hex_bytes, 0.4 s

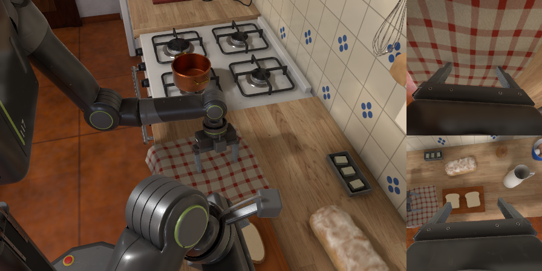R 70 490 204, 52 85 12, 23 0 -97, 110. L 39 835 648, 6 98 -16, 94 0 34, 106. Camera 1766, 0 74 67, 100 0 0

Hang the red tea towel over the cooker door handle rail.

7FE8058008008008000008047F781880080080009A
